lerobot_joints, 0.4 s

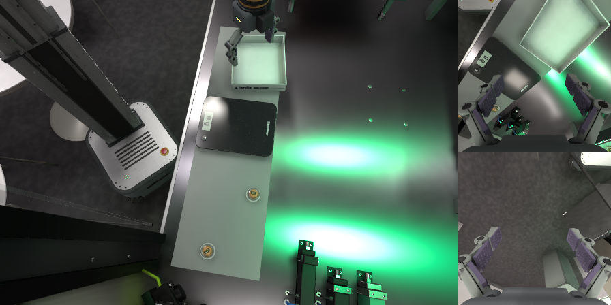R joints -18 83 89 84 -72 -1, 393 -547 174, 0 0 -100, 0 100 0, 106. L joints -8 67 104 65 -88 13, 407 447 178, 0 1 -100, -1 100 1, 100. Torso joints 869. Camera 755 146 717, -29 17 -94, 59 81 -3
{"right_j1.pos": -18.4, "right_j2.pos": 83.3, "right_j3.pos": 89.0, "right_j4.pos": 83.7, "right_j5.pos": -71.5, "right_j6.pos": -1.0, "right_grip.pos": 100, "left_j1.pos": -7.6, "left_j2.pos": 66.8, "left_j3.pos": 103.8, "left_j4.pos": 65.2, "left_j5.pos": -87.7, "left_j6.pos": 13.4, "left_grip.pos": 95, "t1.pos": 868.5}

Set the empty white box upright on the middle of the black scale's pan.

{"right_j1.pos": -18.3, "right_j2.pos": 83.3, "right_j3.pos": 89.0, "right_j4.pos": 83.6, "right_j5.pos": -71.6, "right_j6.pos": -1.0, "right_grip.pos": 100, "left_j1.pos": -15.3, "left_j2.pos": 70.6, "left_j3.pos": 107.1, "left_j4.pos": 61.7, "left_j5.pos": -76.3, "left_j6.pos": 30.0, "left_grip.pos": 33, "t1.pos": 868.4}
